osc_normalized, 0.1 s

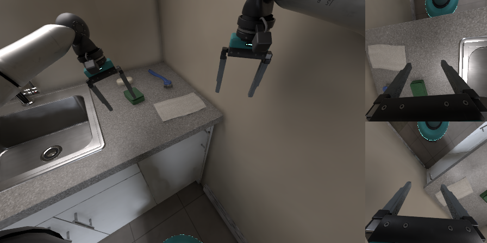R 461 -40 1122, 0 0 -100, 0 100 0, 80. L 432 329 1032, 1 -26 -97, -70 69 -19, 80. Camera 88 19 1360, 67 16 -73, 24 -97 0

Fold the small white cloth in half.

[0.000, 0.000, 0.000, 0.000, 0.000, 0.000, -1.00, 0.008, -0.012, 0.003, 0.004, 0.004, 0.003, -1.00]
